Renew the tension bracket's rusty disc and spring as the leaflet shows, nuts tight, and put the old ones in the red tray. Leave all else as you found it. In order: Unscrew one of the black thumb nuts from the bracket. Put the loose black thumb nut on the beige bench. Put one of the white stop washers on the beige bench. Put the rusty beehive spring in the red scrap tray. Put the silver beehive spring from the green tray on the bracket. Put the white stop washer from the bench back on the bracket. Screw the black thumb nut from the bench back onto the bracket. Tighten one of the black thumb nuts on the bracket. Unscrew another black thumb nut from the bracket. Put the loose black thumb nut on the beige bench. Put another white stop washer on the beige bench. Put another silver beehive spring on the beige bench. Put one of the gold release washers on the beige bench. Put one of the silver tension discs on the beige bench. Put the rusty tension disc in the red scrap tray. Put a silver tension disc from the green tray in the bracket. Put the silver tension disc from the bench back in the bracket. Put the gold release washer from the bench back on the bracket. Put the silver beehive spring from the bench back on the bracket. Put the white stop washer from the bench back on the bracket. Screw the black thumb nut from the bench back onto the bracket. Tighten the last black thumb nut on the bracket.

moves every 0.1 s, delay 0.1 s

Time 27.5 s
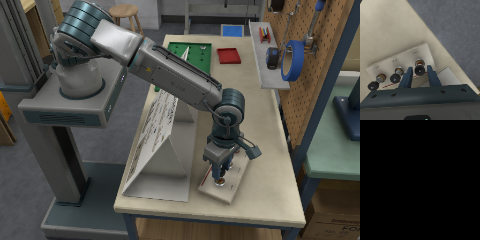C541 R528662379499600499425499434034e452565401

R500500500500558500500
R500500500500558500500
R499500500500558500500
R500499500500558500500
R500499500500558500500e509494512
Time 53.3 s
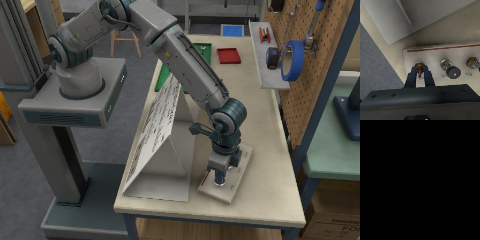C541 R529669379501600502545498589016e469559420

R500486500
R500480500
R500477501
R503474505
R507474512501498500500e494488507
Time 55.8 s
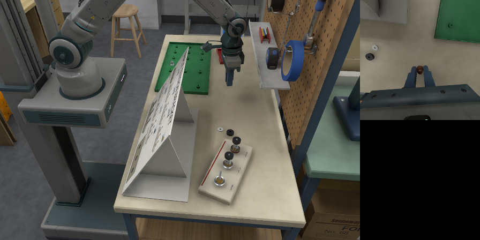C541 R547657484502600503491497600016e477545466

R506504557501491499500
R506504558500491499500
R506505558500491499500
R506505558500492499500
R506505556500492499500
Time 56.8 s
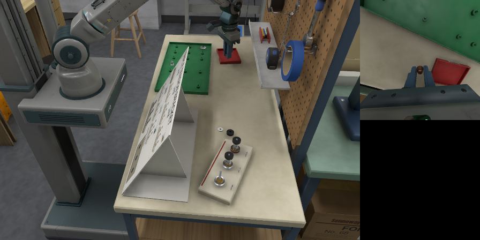C541 R553662547503600505459497591016e488564499

R506506557500492499500
R505506555500492499500
R504509547500492498500
R503511537500492498500
R502511522501493499500
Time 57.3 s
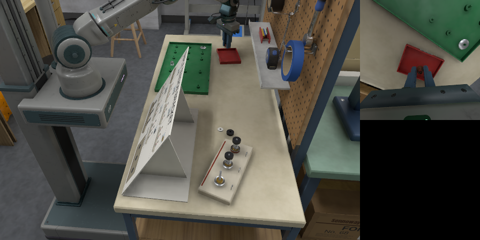C541 R556666572504600505447498585016e490579514

R501510511
R501506502500498500500
hold
hold
hold
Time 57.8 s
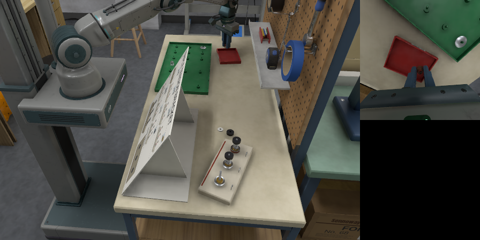C541 R556669578504600505441498581016e490587519

R498506499
R496512499
R497516499
R500516499
R500514499
R500510499
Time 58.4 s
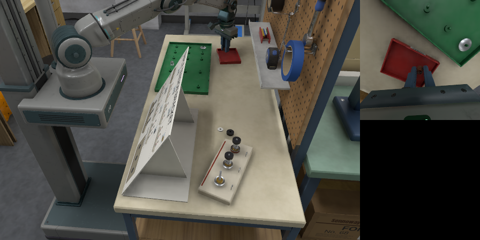C541 R555675577504600505441498581016e490589519

hold
hold
hold
R500500500500500500515
R500500500500500500511
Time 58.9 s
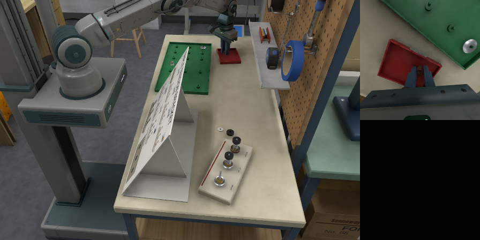C541 R555678577504600505441498581016e491590519

hold
hold
R500498500
R500493500
R499486500
R496475498500501500500
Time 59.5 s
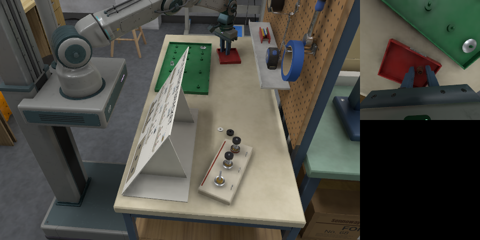C541 R555676577504600505441498581027e490588519

R491468496500502500500e495471490
R480473493500507500500e492462487
R469484489500512501500
R463492487500515502500
R462495485500517502500
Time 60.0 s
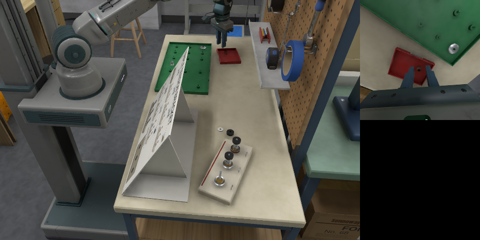C541 R546665574504600505452498587027e485569513

R462497485500519502500
R461497487500519502500
R461497487500518502500
R461498487500518502500
R462500486500518502500
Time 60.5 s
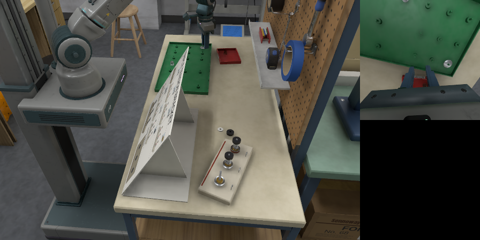C541 R526663567503600504482496598027e475553511

R462501486500518502500
R462502486499518502500
R462503486499518501500
R461504486499518501500
R462505486500518502500
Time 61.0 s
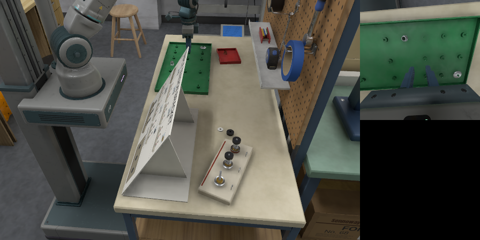C541 R508664561502600503512497599027e466545511

R465507487500518502500
R471510489499517501500
R480511493499513501500
R491510496499509501500
R498507498500505501500
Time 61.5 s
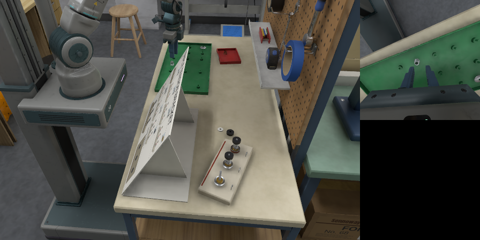C541 R492669555501600502542498591027e458540513

hold
hold
hold
R498505499
R497512498
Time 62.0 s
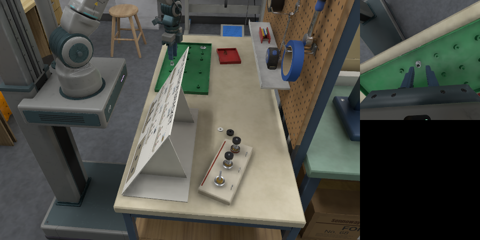C541 R492670554500600502545498589027e458541513

R497517498
R499518499
R499515499
R499510500
hold
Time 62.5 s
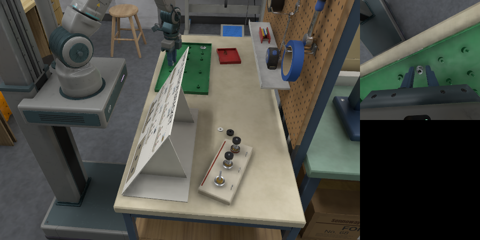C541 R491679554500600502545498589027e461545517

R500501500
hold
hold
R500500500500500500481
hold
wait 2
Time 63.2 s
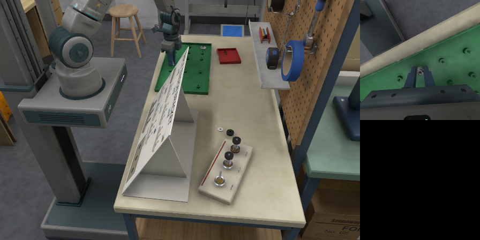C541 R491679554500600502545498589017e461545517

R500497500
R500491500
R501483497
R503475493
R510474483
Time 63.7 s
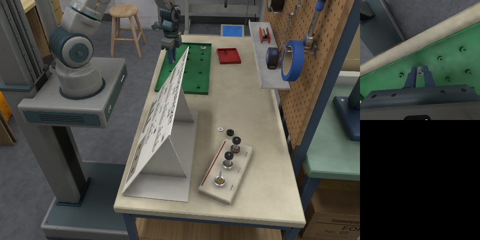C541 R491673553500600502545498589017e459541514

R520479470
R528486458
R531490453
R531492451
R532492451e511497469
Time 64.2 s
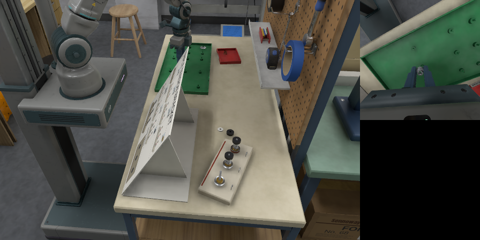C541 R503665535500600502545498589017e461537502

R532492451e511498469
R531493452e510499471
R531492452
R530492452
R530491451
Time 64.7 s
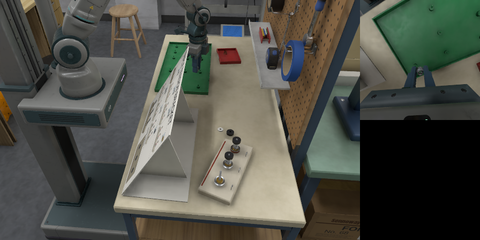C541 R519661510500600502545498589017e466536487

R531491451
R531492451
R530494450
R527495448
R524496447
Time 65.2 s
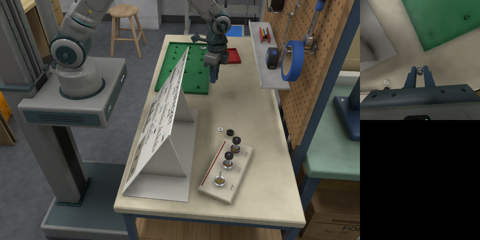C541 R536657482500600502545498589017e471539471

R520496445
R517497444
R513498443
R509498443
R505498443
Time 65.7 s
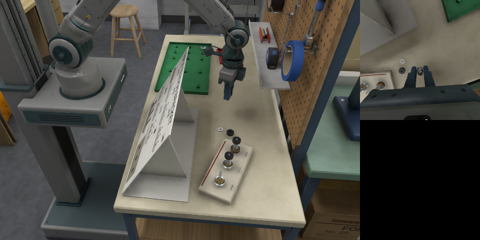C541 R544656453500600502545498589017e474543457

R501497442
R498496442
R496497442e495506470
R494498442
R492497442
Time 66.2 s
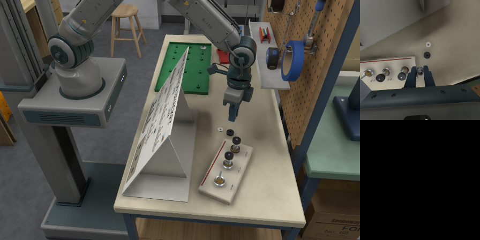C541 R543654426500600502545498589017e473545446

R490497443
R488497444
R485497444
R482497446
R481497451
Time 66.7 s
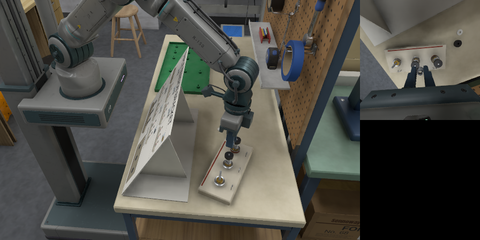C541 R536653396500600502545498589017e469549432

R482498459
R486501470
R490503482
R495503492
R498502497
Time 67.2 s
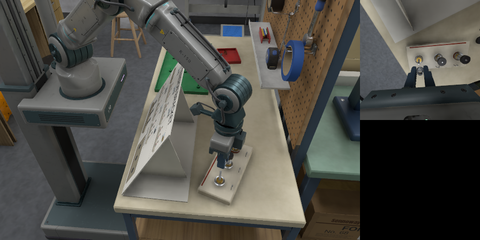C541 R529653380500600502545498589017e465552423

hold
R500500500
hold
R499503500
R499510500
R499515500
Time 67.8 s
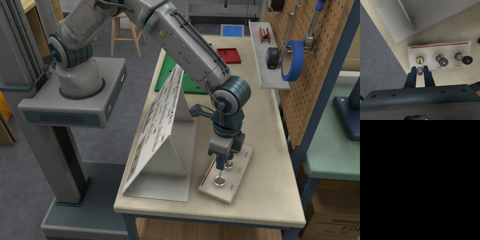C541 R529654380500600502545498589017e465552423

R500515501
R500512501
R500509500
R500505499
hold
